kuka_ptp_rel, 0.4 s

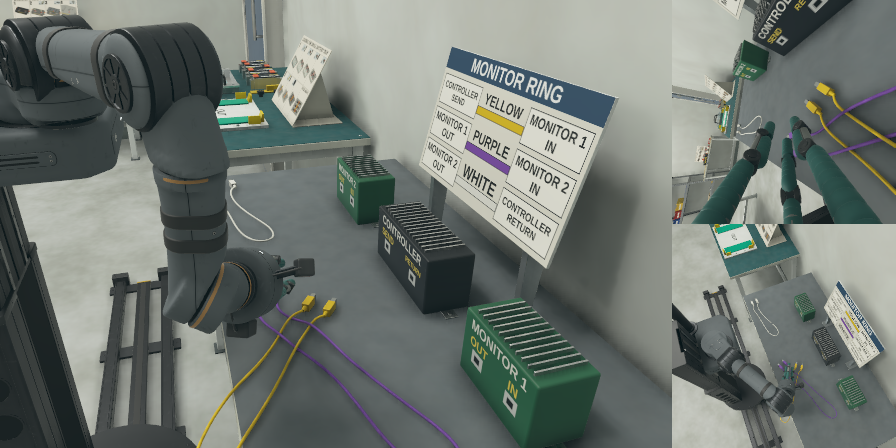R joints 69 -7 79 105 40 70 3, 388 -186 82, 42 77 -48, 68 -62 -39, 28. Torso joints 880. Base. Camera 267 -932 560, 25 86 -45, 96 -28 0

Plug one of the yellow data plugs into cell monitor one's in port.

PTP_REL {A1 -0.54, A2 1.21, A3 4.23, A4 -1.06, A5 4.16, A6 -0.42, A7 0.08}
